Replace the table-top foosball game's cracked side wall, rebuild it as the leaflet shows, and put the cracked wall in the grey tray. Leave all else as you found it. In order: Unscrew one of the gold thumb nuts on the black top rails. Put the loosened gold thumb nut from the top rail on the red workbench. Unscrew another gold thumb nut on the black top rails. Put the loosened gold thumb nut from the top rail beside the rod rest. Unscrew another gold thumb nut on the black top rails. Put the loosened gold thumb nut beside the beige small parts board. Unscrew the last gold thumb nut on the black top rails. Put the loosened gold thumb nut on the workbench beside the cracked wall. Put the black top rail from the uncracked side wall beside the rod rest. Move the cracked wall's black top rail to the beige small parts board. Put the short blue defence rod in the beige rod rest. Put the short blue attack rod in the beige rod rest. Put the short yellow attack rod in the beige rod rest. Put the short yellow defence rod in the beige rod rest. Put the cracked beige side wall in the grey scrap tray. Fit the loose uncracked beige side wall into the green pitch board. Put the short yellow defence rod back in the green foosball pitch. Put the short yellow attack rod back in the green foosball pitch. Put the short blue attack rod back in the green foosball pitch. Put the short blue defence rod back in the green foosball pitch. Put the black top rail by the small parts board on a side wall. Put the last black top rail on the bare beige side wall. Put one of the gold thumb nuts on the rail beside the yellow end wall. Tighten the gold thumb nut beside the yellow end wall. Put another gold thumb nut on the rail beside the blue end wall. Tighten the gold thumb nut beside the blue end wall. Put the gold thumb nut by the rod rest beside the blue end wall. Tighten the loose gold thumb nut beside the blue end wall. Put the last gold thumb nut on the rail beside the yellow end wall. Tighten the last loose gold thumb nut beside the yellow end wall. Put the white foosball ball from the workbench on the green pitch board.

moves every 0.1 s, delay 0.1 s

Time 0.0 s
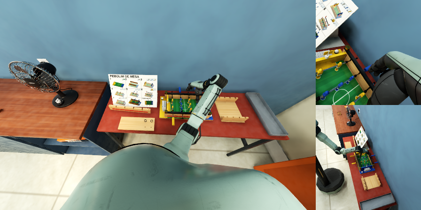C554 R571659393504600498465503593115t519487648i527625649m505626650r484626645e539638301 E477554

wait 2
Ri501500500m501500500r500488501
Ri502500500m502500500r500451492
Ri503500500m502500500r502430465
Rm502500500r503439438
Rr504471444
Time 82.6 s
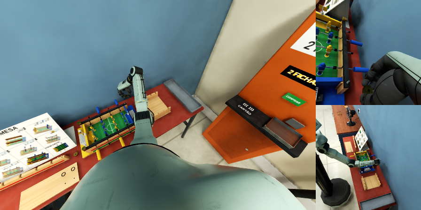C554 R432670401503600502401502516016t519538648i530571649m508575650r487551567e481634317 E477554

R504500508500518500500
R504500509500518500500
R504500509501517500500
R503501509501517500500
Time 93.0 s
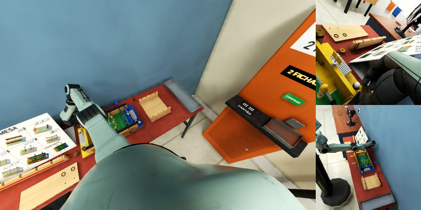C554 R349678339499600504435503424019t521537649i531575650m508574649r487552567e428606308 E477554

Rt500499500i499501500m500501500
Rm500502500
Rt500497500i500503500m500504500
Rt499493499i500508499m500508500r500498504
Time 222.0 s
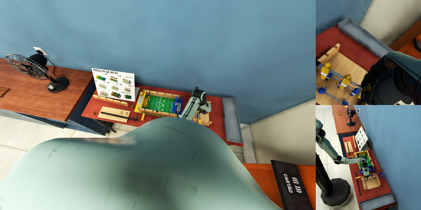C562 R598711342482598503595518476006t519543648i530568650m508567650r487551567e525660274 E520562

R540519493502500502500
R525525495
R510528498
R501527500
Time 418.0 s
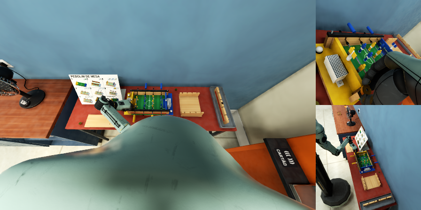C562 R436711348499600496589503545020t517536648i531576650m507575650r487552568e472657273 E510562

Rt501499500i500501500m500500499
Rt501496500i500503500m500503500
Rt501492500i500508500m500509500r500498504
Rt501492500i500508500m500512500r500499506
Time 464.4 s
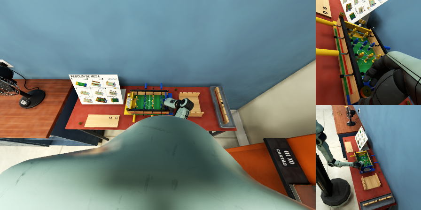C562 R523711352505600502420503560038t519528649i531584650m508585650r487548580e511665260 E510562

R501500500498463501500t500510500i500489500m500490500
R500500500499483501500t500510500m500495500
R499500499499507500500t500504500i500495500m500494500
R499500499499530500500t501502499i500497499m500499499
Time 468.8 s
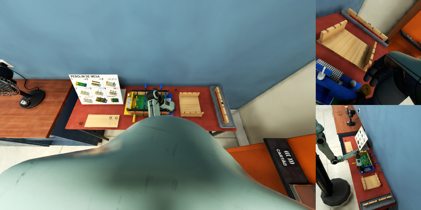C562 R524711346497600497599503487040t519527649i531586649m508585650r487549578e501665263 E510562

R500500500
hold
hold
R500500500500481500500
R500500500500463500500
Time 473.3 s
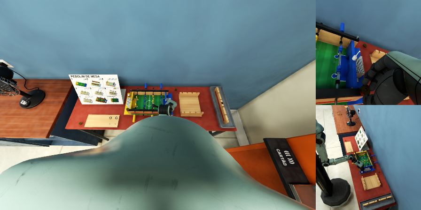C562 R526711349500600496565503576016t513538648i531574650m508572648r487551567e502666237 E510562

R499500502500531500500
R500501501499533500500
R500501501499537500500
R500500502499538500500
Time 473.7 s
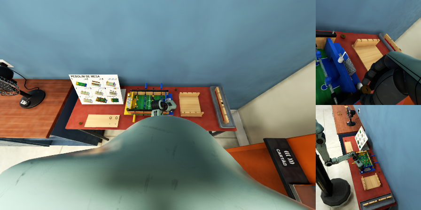C562 R526711347498600497591503541017t518538648i531574650m508574650r487552567e503666244 E510562

R499500502499525499500
R500500501499510499500t502514496i499495498m499493497
R500500500499502500500
hold
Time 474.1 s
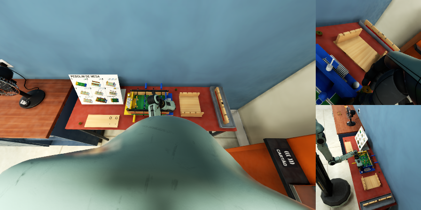C562 R525711347498600497599502512017t521538648i530573649m508574650r487552567e502666254 E510562

R501500500499502500500
R501500500500513500500
R501500500500525500500t502511497i499496499m500495498
R501500500499520500500t501504499i500499500m500498499
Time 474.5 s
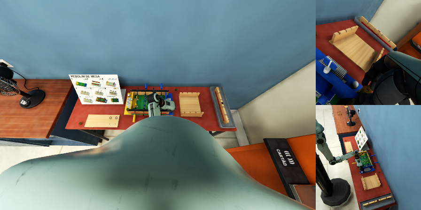C562 R525711347497600498600503494017t519538648i531573649m507574649r487552567e501665260 E510562

R501500499499509500500t502500500i500501500m500499500
Rt503500500m500500499
Rt503500500i499501500m500501500
Rt502500500i499501500
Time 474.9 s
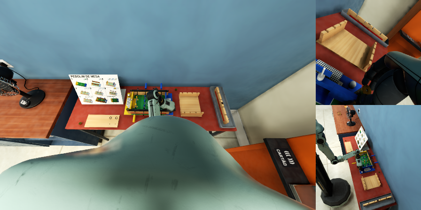C562 R525711346497600497599503486021t520535649i531575649m507575649r487552567e501665263 E510562

Rt502499500i500502500m500503501
Rt501494500i500507500m500507500r500499503
Rt501490500i500510500m500509500r500497507
Rt499492500i500508500m501507500r500497509
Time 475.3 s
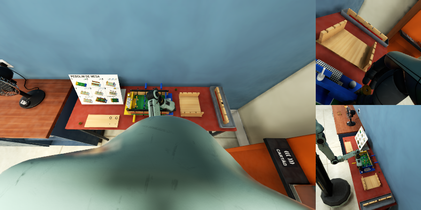C562 R525711346497600497599503486032t521530649i531582649m507582650r487550570e501665263 E510562

Rt499496500r500498508
Rt499500500r500500505
Rr500500503
Rr500500502
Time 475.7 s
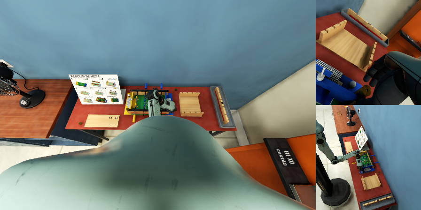C562 R525711346497600497599503486040t520527649i531586649m508585650r487548579e501665263 E510562

hold
hold
R499492500
R500483501
R503477510
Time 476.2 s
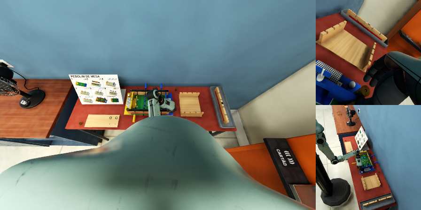C562 R525707346497600497599503486040t520527649i531586649m508585650r487548580e501665263 E510562

R507476518500499500500
R508480521500493500500
R508487520500487500500
R509490523500484500500
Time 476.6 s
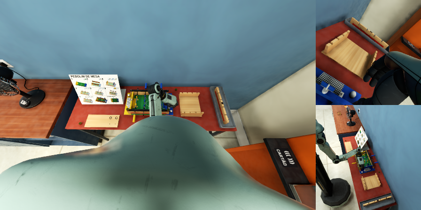C562 R528699355497600497600503497040t520527649i531586649m508585650r487548580e501663269 E510562

R511489528500482500500
R513488533500482500500
R513487537501482500500
R514487538501483500500
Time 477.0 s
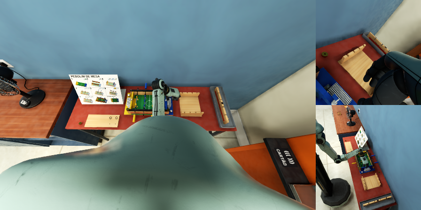C562 R534694370498600495597503524040t520527649i531586649m508585650r487548580e503661277 E510562

R514488537501483500500
R514487538501482500500
R514487538501482500500
R514486539501482500500
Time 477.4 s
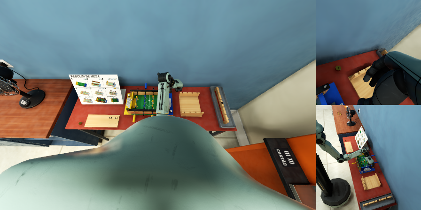C562 R541688387499600495587504549040t520527649i531586649m508585650r487548580e507657288 E510562

R514487539501482500500
R514487538502483500500
R514488536502483500500
R511489531501482500500
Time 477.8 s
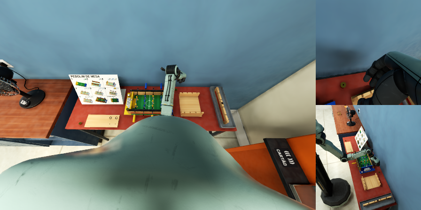C562 R547682405500600495571504570040t520527649i531586649m508585650r487548580e512650299 E510562

R509491525501483500500
R508494522502486500500
R507497521502489500500
R506502519501494501500
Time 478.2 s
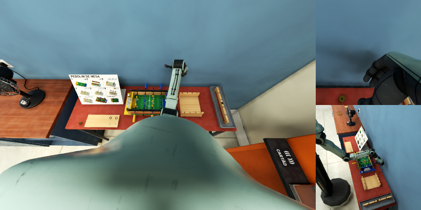C562 R550680416501600495554503584040t520527649i531586649m508585650r487548580e517645306 E510562

R505507515
R502507508
hold
hold
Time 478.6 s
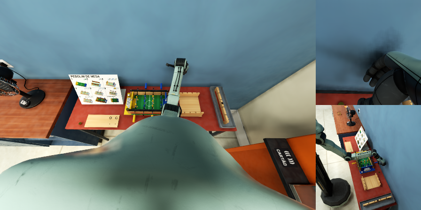C562 R552682420501600496553504585040t520527649i531586649m508585650r487548580e518642309 E510562

hold
hold
R500504500
R500510500e500509500
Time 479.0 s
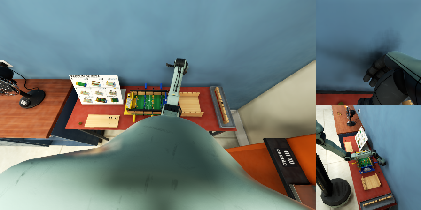C562 R552682420501600496553503585040t520527649i531586649m508585650r487548580e518642309 E510562

R500516500e500517501
R500521500e500521500
R500525500e500521499
R500524500e500520499
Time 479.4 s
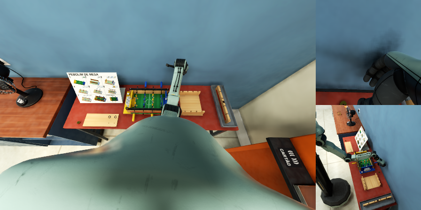C562 R552683420501600496553503585040t520527649i531586649m508585650r487548580e518642309 E510562

R500520500e500519500
R500517500e500519500
R500518500e500520500
R500521500e500521500
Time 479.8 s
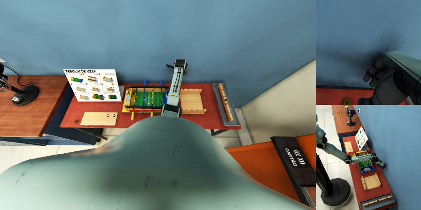C562 R552683420501600496553503585040t520527649i531586649m508585650r487548580e518642309 E510562

R500521500e500521500
R500520500e500520500
R500519500e500520500
R500520500e500520500
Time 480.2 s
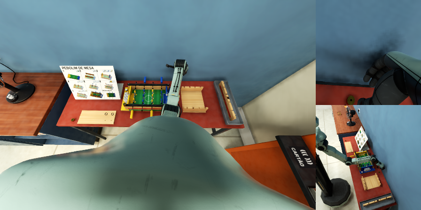C562 R552684420501600496553503585040t520527649i531586649m508585650r487548580e518641309 E510562

R500519500e500520500
R500516500e500520501
R500509500e500515501
hold
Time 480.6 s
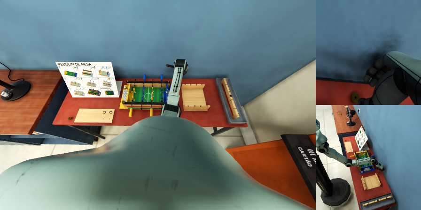C562 R552682420501600496553503585040t520527649i531586649m508585650r487548580e518642309 E510562

hold
hold
hold
R500511500t499499500i500501500m500502500
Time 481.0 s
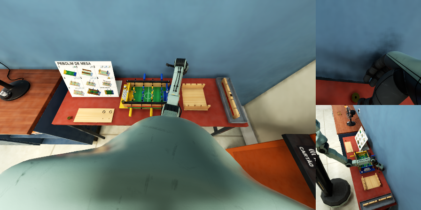C562 R552682420501600496553503585040t520527649i531586649m508585650r487548580e518642309 E510562

R500521500t499498500
R500523499m500502500
R500518499t500499500i500501500
R500511499
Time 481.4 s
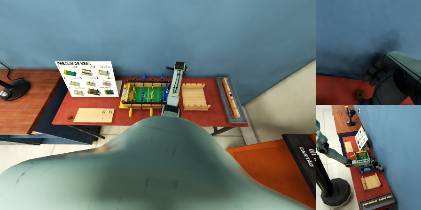C562 R552690420501600496553503585043t519525649i531587649m508587650r487548580e518643308 E510562

hold
hold
hold
R501508501
R501515501
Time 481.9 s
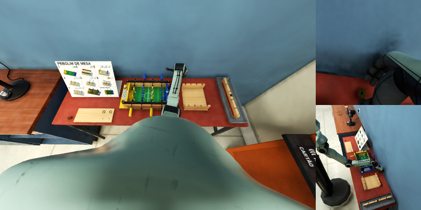C562 R552692420501600496553503585043t519525649i531587650m508587650r487548580e518643308 E510562

R501516500
R500513500
R500507499
R500502499
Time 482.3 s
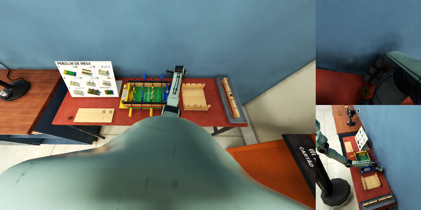C562 R552698420501600496553503585043t519525649i531587650m508587650r487548580e518643308 E510562

R500500500
Rt500502500m500498500
Rt500506500i500496500m500495500
Rt500509500i500493500m500492500
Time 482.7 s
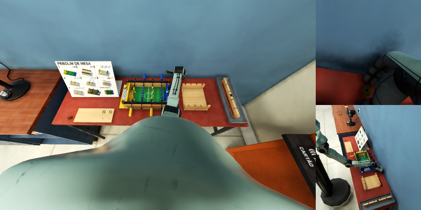C562 R552698420501600496553503585040t519527649i531587650m508585650r487548580e518643308 E510562

Rt500511500i500490500m500490500
Rt500510500i500489500m500490500
Rt500504500i500496500m500495500
Rt500499500i500496500m500499500
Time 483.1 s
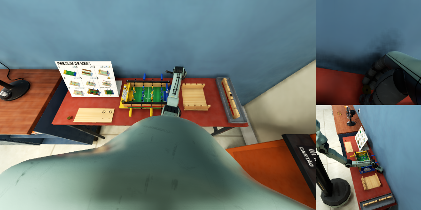C562 R552698420501600496553503585020t519537649i531575650m508576650r487548580e518643308 E510562

Rt500503499i500499500m500498499
Rt501510497i499497499m500495498r500500498
Rt501516495i499495498m500492497r500500496
Rt501516495i499494498
